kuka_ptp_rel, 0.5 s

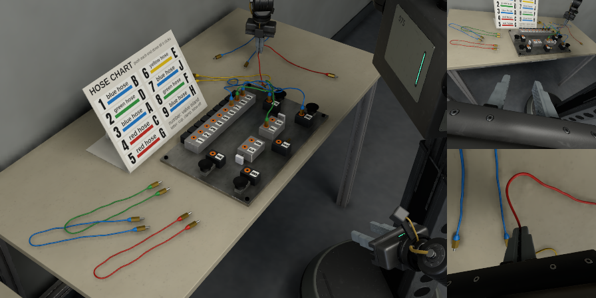R joints 81 81 -121 71 -52 11 18, 331 -718 58, 0 0 -100, -91 41 0, 2. L joints 129 101 -123 111 -58 44 -133, 385 436 329, 30 -81 -50, -94 -34 0, 40. Torso joints 870. Base. Camera 825 1119 1232, -14 -73 -67, -98 18 1

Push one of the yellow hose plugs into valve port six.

R: PTP_REL {A1 -0.36, A2 0.81, A3 0.03, A4 -0.98, A5 0.17, A6 0.78, A7 -0.84}
R: GRIP(0.4)
